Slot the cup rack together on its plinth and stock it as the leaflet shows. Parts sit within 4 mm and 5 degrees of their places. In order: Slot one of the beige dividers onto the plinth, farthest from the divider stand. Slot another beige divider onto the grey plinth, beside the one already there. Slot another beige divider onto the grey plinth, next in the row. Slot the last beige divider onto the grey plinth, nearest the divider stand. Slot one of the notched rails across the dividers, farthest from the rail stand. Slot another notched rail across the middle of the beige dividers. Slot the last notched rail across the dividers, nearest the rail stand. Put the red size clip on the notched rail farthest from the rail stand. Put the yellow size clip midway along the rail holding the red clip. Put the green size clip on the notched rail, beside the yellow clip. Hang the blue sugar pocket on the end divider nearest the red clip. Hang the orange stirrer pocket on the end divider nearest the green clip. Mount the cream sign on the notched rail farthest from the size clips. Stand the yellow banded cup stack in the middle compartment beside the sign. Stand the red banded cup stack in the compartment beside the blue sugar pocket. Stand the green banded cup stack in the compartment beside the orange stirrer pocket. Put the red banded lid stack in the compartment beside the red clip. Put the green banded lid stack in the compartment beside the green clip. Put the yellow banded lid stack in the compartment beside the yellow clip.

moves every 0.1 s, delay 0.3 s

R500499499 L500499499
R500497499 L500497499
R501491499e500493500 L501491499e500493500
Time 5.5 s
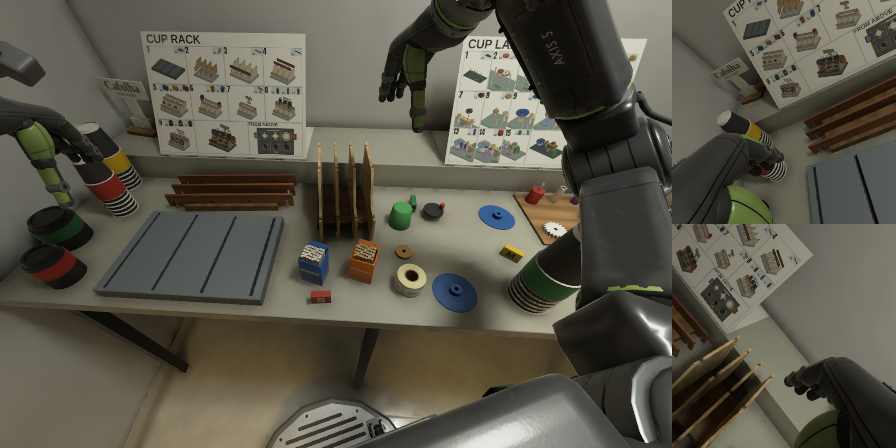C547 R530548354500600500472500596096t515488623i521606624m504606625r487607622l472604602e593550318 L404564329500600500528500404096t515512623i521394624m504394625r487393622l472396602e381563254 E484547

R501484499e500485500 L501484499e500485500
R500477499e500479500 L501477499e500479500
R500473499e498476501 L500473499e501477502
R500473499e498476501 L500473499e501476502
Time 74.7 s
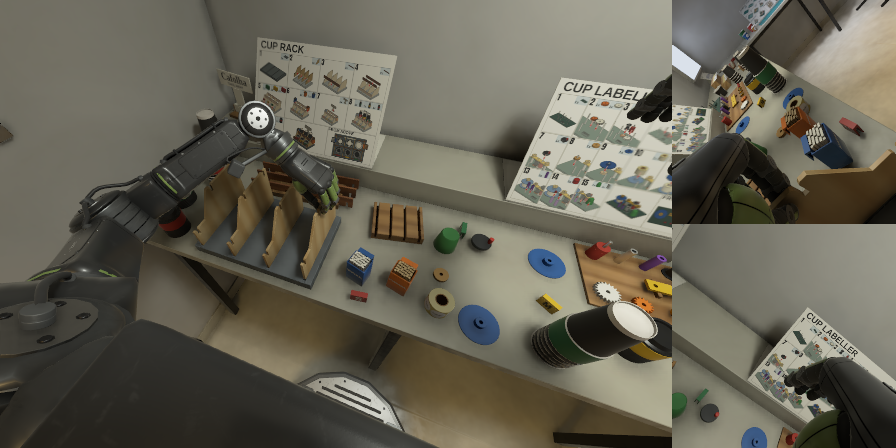C552 R599546315500600500534500594096t515488623i521606624m504606625r487607622l472604602e629548249 L494615347517599502413514548000t515458622i519443625m505444624r487446622l473444609e414586312 E520552

hold
L499500498i498522489r501504498
L499501498
L499502499
L500503499
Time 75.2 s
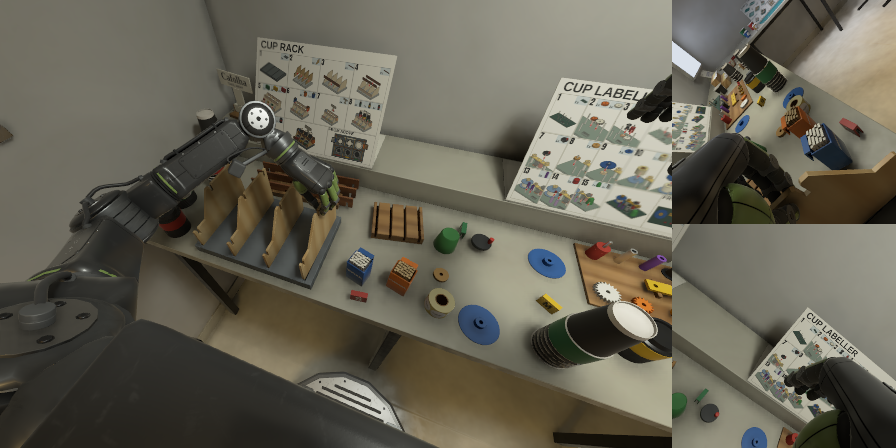C552 R599546315500600500534500594096t515488623i521606624m504606625r487607622l472604602e629548249 L494615347516599501413514547000t516458622i522443625m505444623r487445622l473444609e414586312 E520552

L500504499
L500505499
hold
hold
L499503500
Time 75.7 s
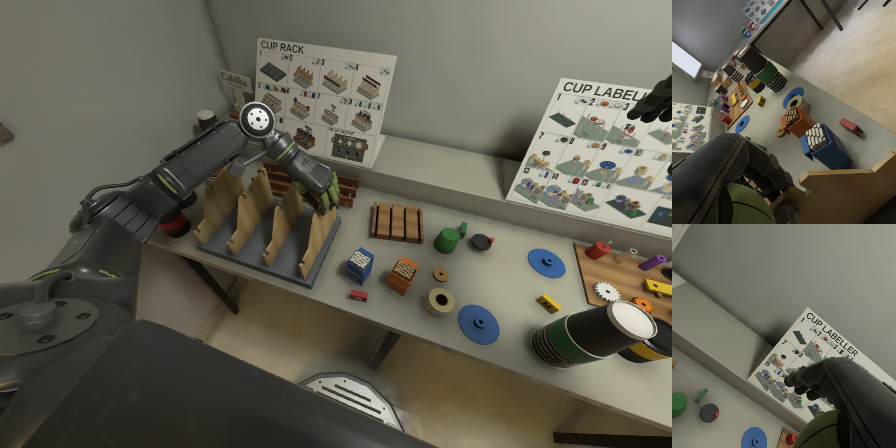C552 R599546316500600500534500594096t515488623i521606624m504606625r487607622l472604602e629548249 L494615347517599501413514547000t516458622i522443625m505444623r488446622l473444609e413586312 E520552

L499501500
hold
L499500499500499501500
hold
L499500500500499501500
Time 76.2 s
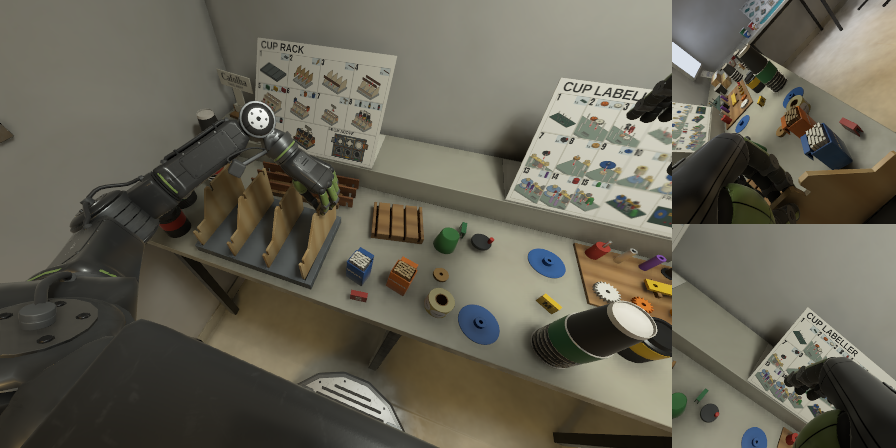C552 R599546316500600500534500594096t515488623i521606624m504606625r487607622l472604602e629548249 L494615347516599501413514547000t516458622i522443625m505444623r488446622l473444609e414586312 E520552

hold
L500500500500499501500
hold
hold
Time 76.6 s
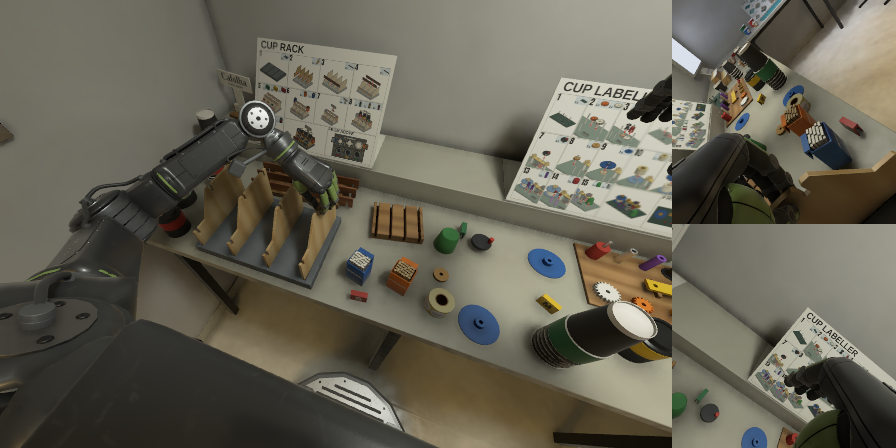C552 R599546315500600500534500594096t515488623i521606624m504606625r487607622l472604602e629548249 L494615348515599501412513546000t516458622i522443625m505444623r488446622l473444609e413586312 E520552

L500499500
L500498500
L500497499
L500497499
L500497499
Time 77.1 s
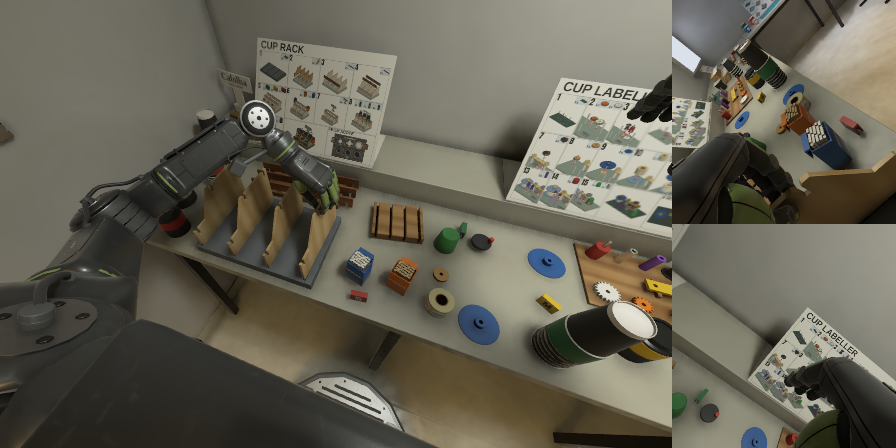C552 R599546315500600500534500594096t515488623i521606624m504606625r487607622l472604602e629548249 L494615348514599501412512545000t516459622i522443625m505444623r488446622l473444609e414585312 E520552

hold
hold
hold
L500498499500499500500
hold
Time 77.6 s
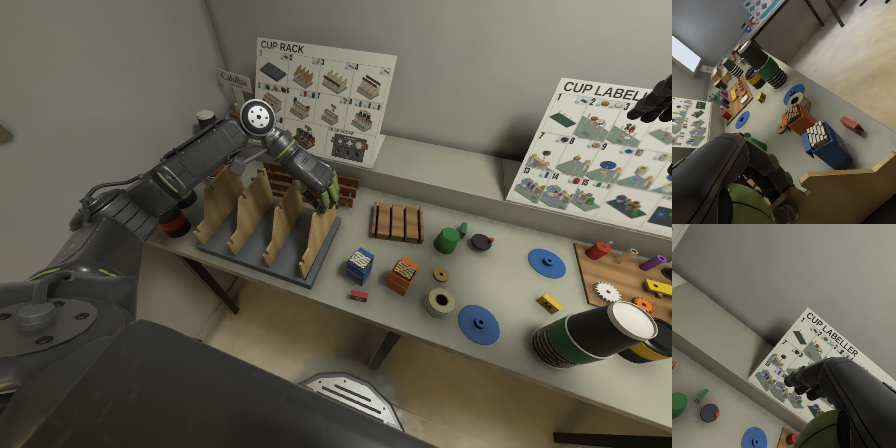C552 R599546315500600500534500594096t515488623i521606624m504606625r487607622l472604602e629548249 L494614348514599501412512545000t516459622i522443625m505444623r488446622l473444609e414585312 E520552

hold
L501499498500499501500
hold
hold
Lt502473485i497523488m500508496
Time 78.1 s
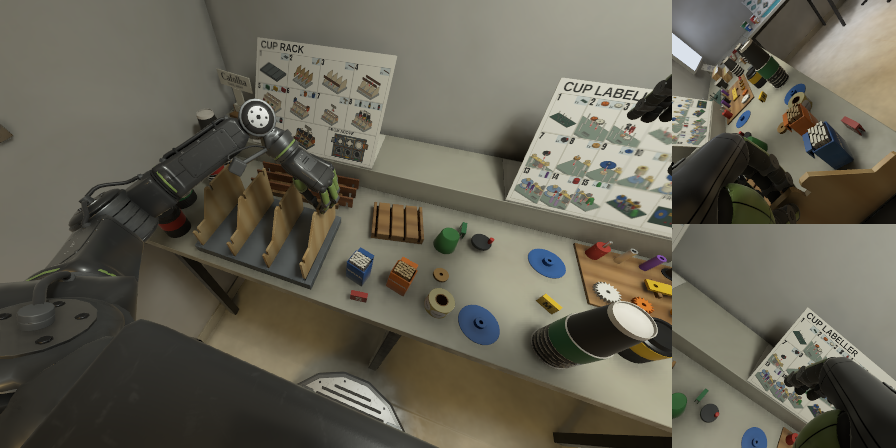C552 R599546315500600500534500594096t515488623i521606624m504606625r487607622l472604602e629548249 L494614348514599501411512544000t516459622i522443625m505444623r488446622l473444609e414585312 E520552

hold
hold
hold
hold
L499500499
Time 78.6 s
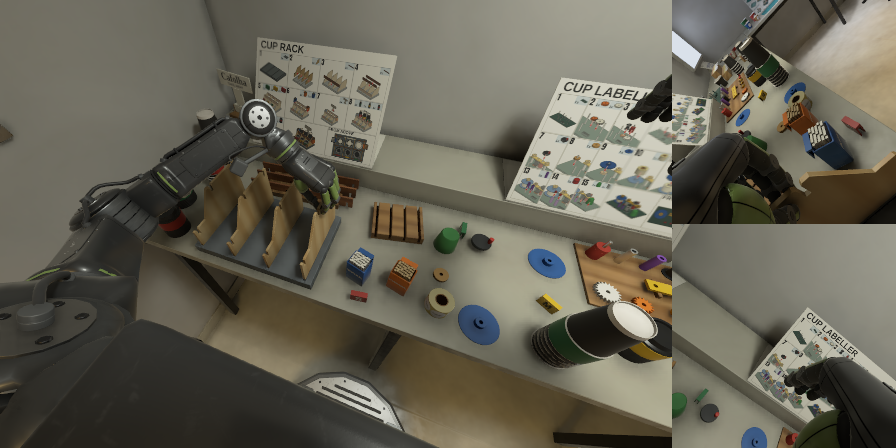C552 R599546315500600500534500594096t515488623i521606624m504606625r487607622l472604602e629548249 L494614347513599502411511543000t516459622i522444625m505444623r488446622l473444609e414585312 E520552

hold
L499500500
hold
L500500499
L500500498
L500500498
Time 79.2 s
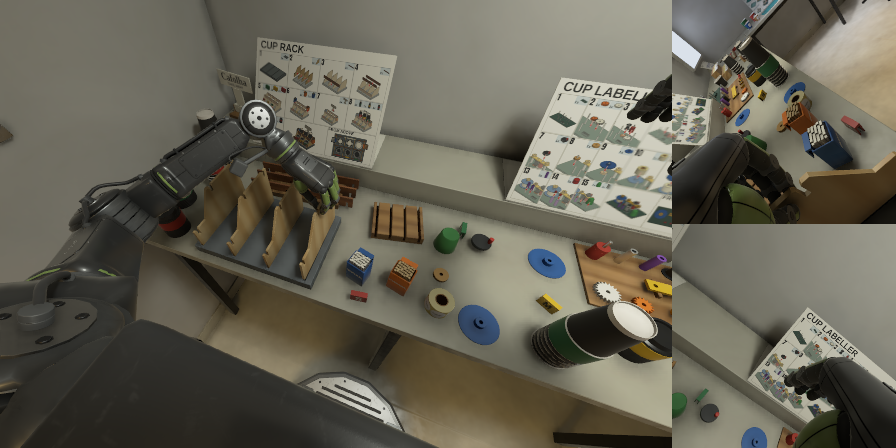C552 R599546315500600500534500594096t515488623i521606624m504606625r487607622l472604602e629548249 L494615348513599502411511543000t516459622i522444625m505444623r488446622l473444609e414585312 E520552

L500500499t503473486m500507497
L500501499
L500501499
hold
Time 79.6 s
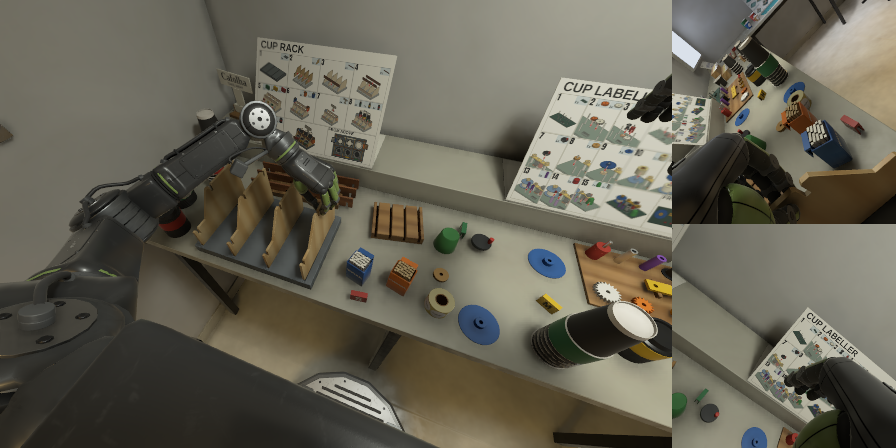C552 R599546315500600500534500594096t515488623i521606624m504606625r487607622l472604602e629548249 L494615347513599502411511544000t516459622i522444625m505444623r488446622l473444609e414585312 E520552

hold
hold
L500499499501500501500
L501500499
hold
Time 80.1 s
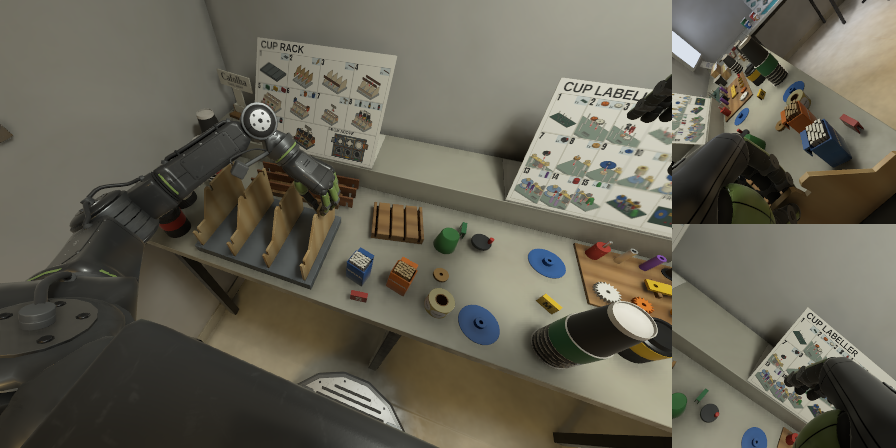C552 R599546315500600500534500594096t515488623i521606624m504606625r487607622l472604602e629548249 L494616348513599502411511543000t516459622i522444625m504444624r488446622l473444609e414586312 E520552

L500500499501500500500
L500502499
L499503498
L499504498
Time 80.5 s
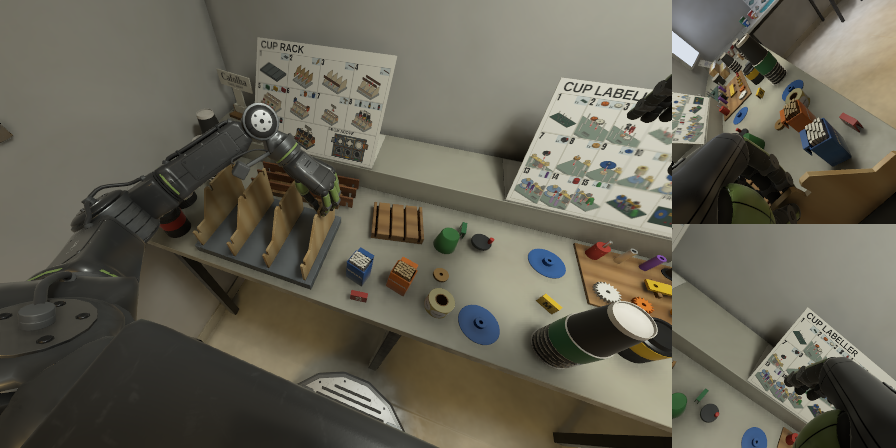C552 R599546315500600500534500594096t515488623i521606624m504606625r487607622l472604602e629548249 L494616348513599502411510544000t516459622i522444625m504444624r488446622l473444609e414586312 E520552

L499503499
L499503500
L499502499
L499501499
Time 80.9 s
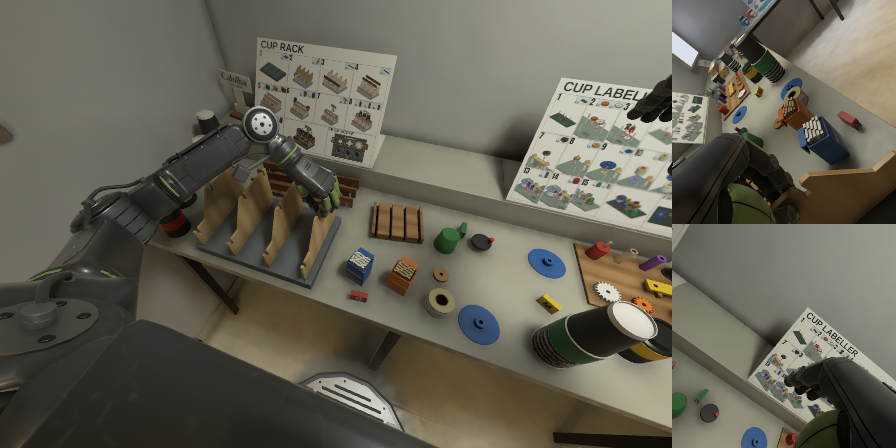C552 R599546315500600500534500594096t515488623i521606624m504606625r487607622l472604602e629548249 L494618347513599503411510544000t516459622i522444625m504444624r488446622l473444609e414586311 E520552

hold
hold
L500501499t501479490i498518491m500506497r500503499
Lt500493497i499506497m500502499r500501500
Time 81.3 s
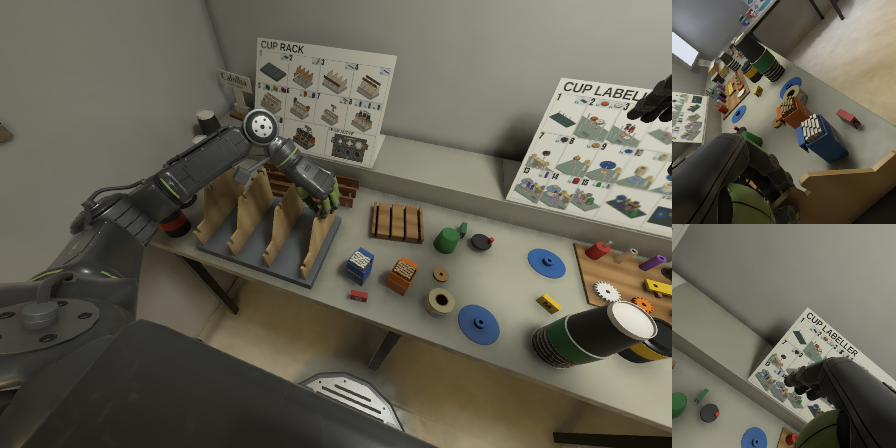C552 R599546315500600500534500594096t515488623i521606624m504606625r487607622l472604602e629548249 L494619348513599503411510544000t516459622i522444625m504444624r488446622l473444609e413587311 E520552

Lt500501500i499499500m500499500r500499500l500499500
Lt499502500i497497500m500496500r500496500l500496500
Lt499504500i500495500m500495500r500495500l500494500
Lt499509501i500493500m500492501r500491500l499490500
Lt499509502i498494501m500495502r500492500l500492500
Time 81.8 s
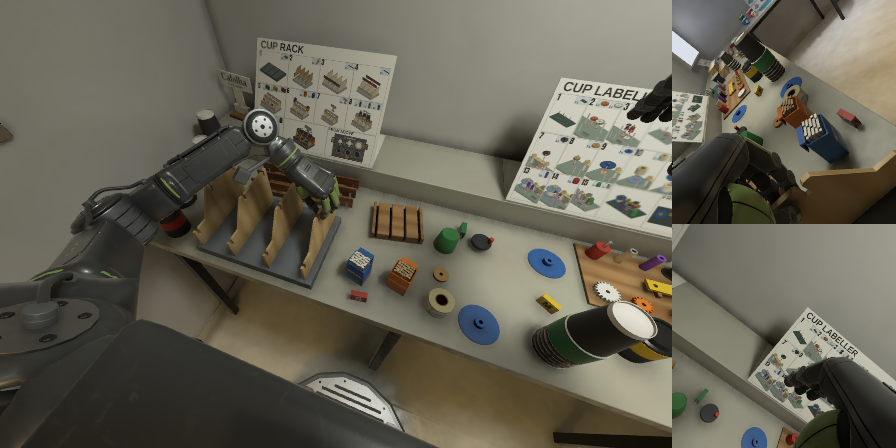C552 R599546315500600500534500594096t515488623i521606624m504606625r487607622l472604602e629548249 L494619348513599503411510543001t517460622i525443624m504445623r488446622l473444609e413587311 E520552

Li498497501
Lm500499501
hold
hold
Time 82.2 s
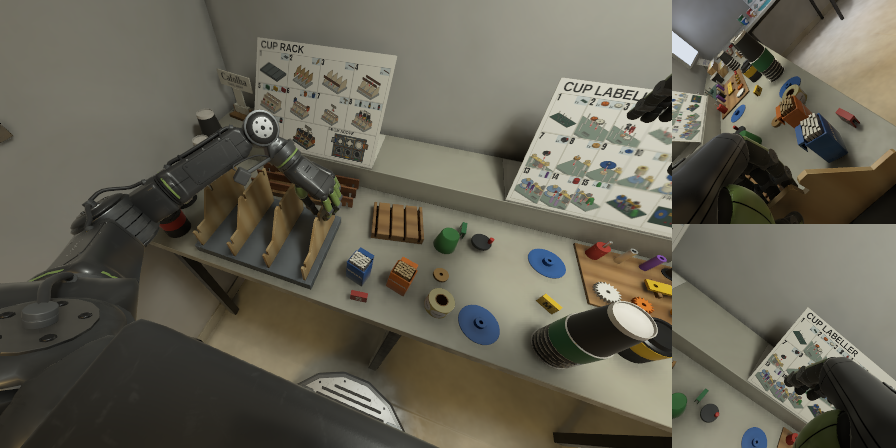C552 R599546315500600500534500594096t515488623i521606624m504606625r487607622l472604602e629548249 L494620348512599503411510544017t516468623i523436625m504437624r488437622l472434609e414587311 E520552

hold
hold
L500496499
L500492499
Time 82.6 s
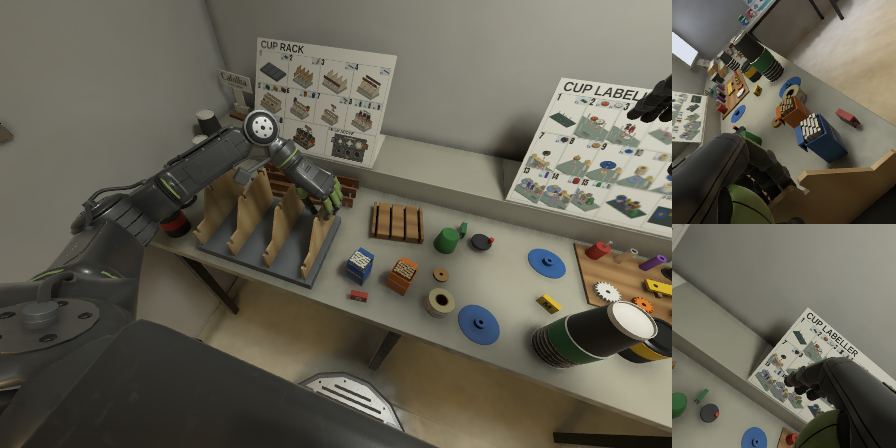C552 R599546315500600500534500594096t515488623i521606624m504606625r487607622l472604602e629548249 L494619348513599503411510544021t516471624i522435626m504436625r488435622l473433609e414587311 E520552

L500485499
L499478499
L499474499500499500500
L499473500
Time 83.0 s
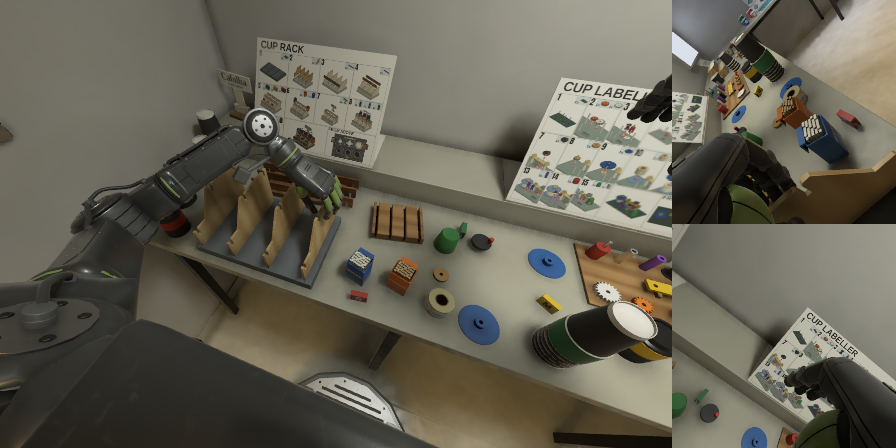C552 R599546315500600500534500594096t515488623i521606624m504606625r487607622l472604602e629548249 L494618348513599503411510544021t516471625i522435626m504436625r488435622l473433609e414586311 E520552

L499475503500496500500e500488505
L498479506500493500500
L496488509499489501500
L495497512499486501500
